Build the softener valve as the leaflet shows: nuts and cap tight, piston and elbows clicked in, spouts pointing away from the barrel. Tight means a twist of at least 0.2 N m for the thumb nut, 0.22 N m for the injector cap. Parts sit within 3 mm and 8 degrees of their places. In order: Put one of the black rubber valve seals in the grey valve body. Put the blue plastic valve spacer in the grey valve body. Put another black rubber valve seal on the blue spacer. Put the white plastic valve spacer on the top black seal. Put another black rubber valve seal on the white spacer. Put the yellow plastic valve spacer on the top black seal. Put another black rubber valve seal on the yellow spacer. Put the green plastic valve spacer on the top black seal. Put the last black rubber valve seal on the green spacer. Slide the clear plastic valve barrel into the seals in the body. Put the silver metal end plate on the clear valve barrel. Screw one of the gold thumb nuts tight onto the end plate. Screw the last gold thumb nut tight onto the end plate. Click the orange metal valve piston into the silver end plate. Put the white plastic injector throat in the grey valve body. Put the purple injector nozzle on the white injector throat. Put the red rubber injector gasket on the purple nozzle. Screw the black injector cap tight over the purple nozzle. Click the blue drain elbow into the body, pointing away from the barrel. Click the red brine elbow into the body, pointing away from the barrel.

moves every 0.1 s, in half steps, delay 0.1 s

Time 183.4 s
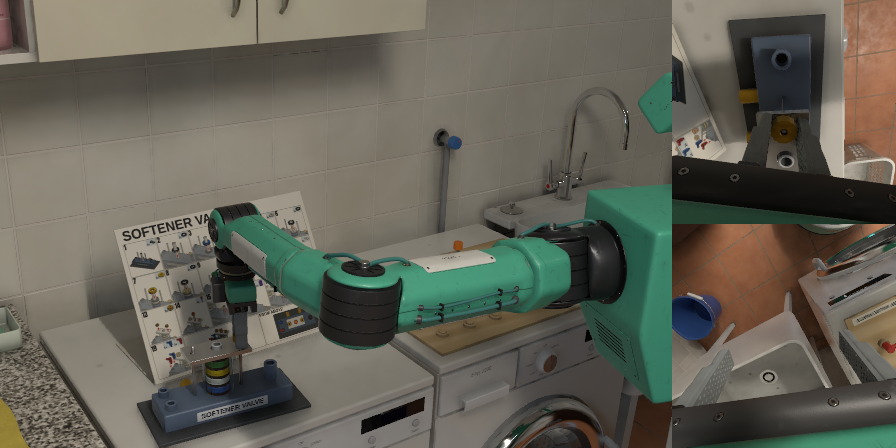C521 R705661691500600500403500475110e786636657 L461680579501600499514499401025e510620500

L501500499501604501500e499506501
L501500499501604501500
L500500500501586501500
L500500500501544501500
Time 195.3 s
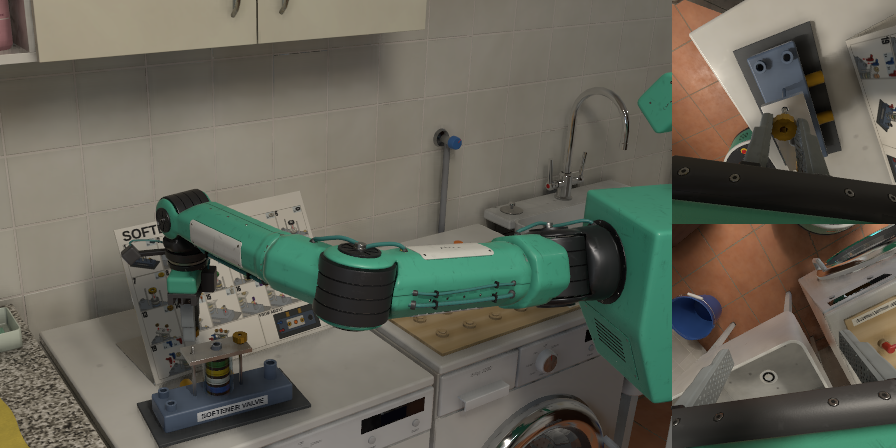C521 R705661691500600500403500475110e786636657 L442671569500600500504500600023e508615503

L503508497
L504508498
L503506500501498501500
L501506499
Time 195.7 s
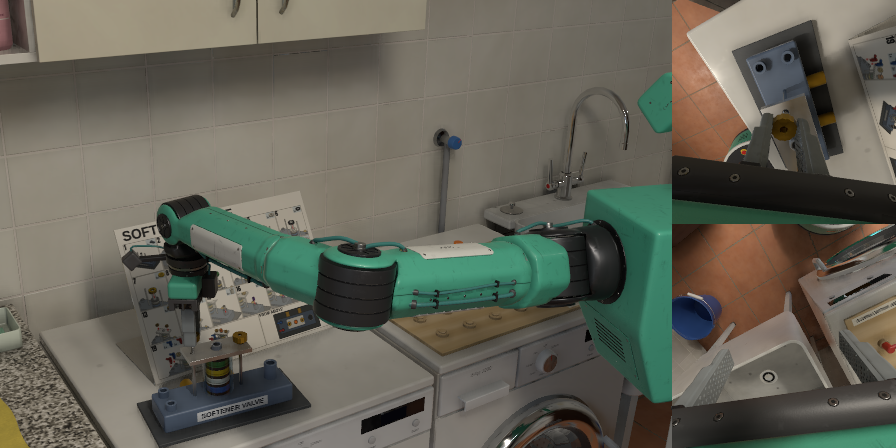C521 R705661691500600500403500475110e786636657 L442673569500600500504500600023e508615503

L503508497
L504508498
L503508500
L501510499
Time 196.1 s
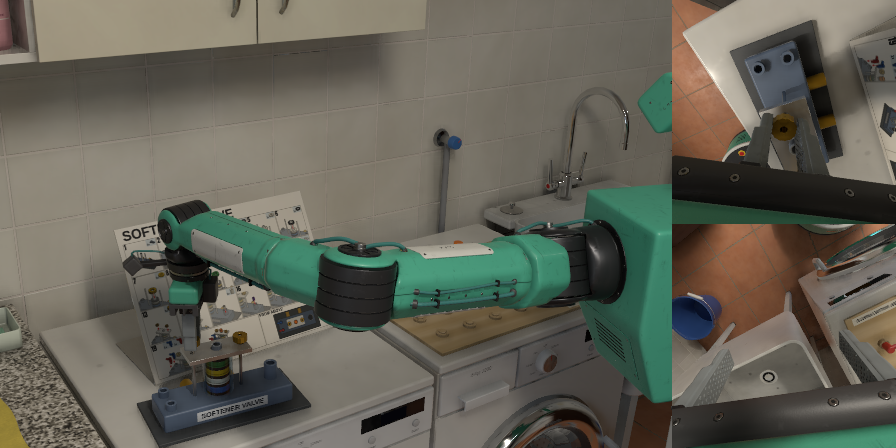C521 R705661691500600500403500475110e786636657 L442675569500600500504500600023e509615502

L503494497
L503486497
hold
hold
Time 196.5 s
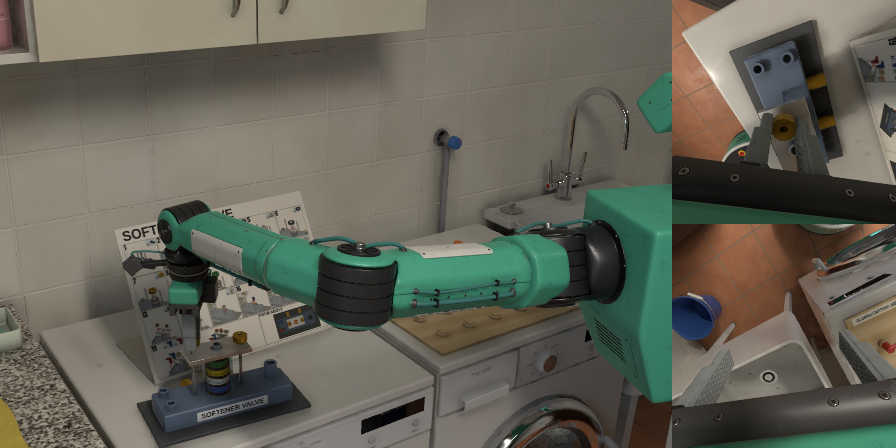C521 R705661691500600500403500475110e786636657 L442676569500600500504500600023e509614503

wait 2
L501500499
L501504499
L503506497
L503510497
L503508497
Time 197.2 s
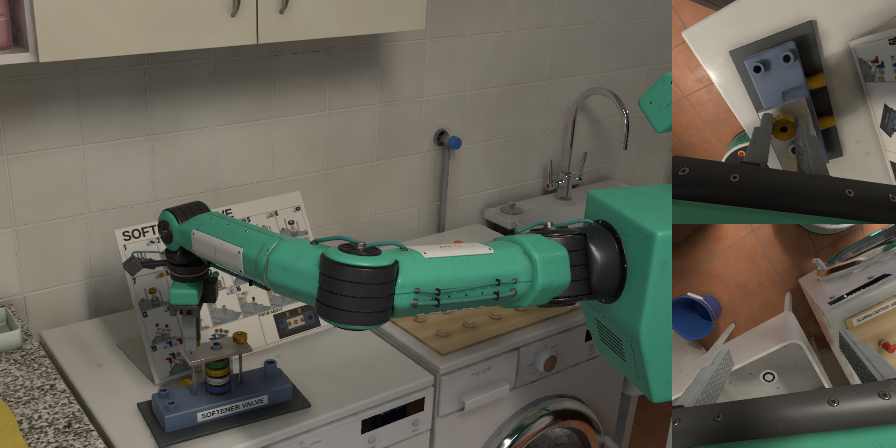C521 R705661691500600500403500475110e786636657 L442676569500600500504500600023e509615503

L503506497
L503504497
hold
hold
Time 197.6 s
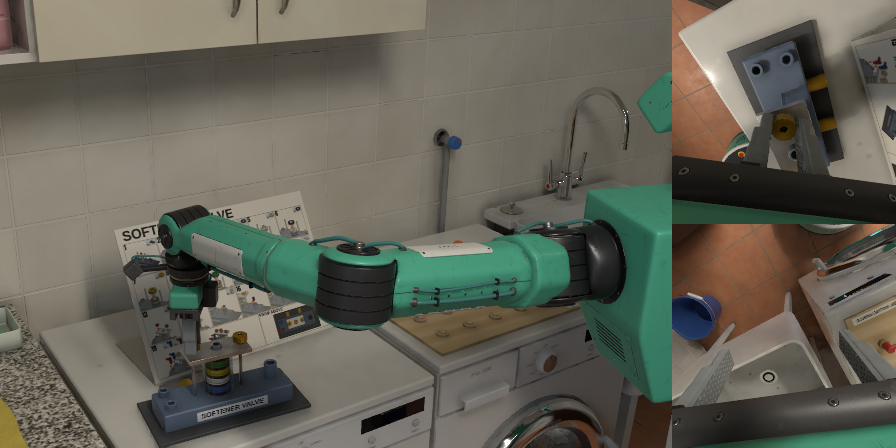C521 R705661691500600500403500475110e786636657 L442678569500600500504500600023e508615503

L504502496500546500500
L504502496499592501500
L504504496499610501500e499512499
L504504496499610501500
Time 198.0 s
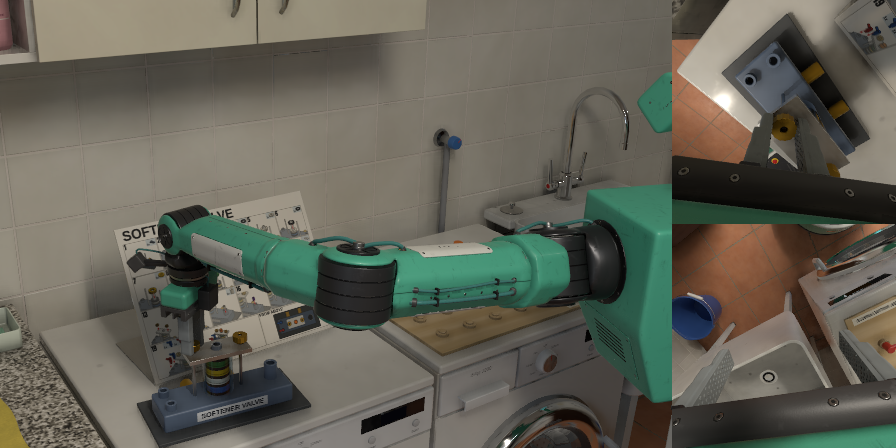C521 R705661691500600500403500475110e786636657 L442678569500600500545500589023e508615503

L504504496499610501500
L504504496499610501500e499512499
L504504496499610501500
L504504496500610500500
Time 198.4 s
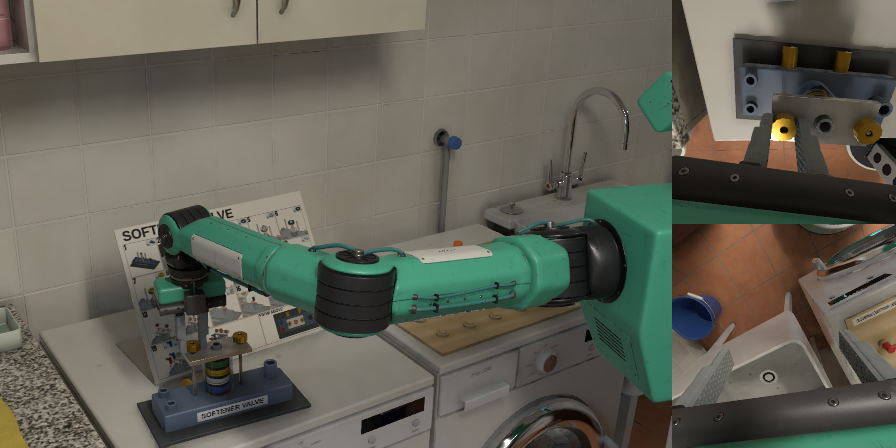C521 R705661691500600500403500475110e786636657 L442678569500600500596500527023e508617502

L503504494500612500500
L504504496500610503500e499512499
L504504496500610503500
L504504496499610501500
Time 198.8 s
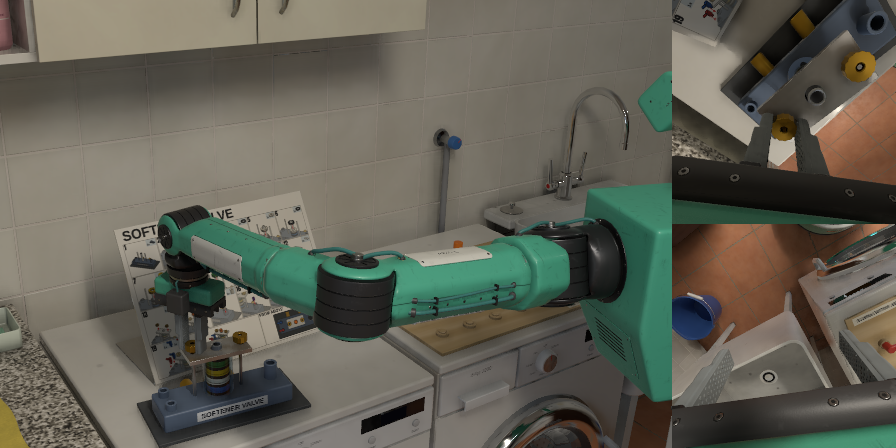C521 R705661691500600500403500475110e786636657 L442678569500600500590500457023e508618502

L504504496499612501500e499506501
L504504496499612501500
L504504496500610503500
L504504496500606503500e499508499
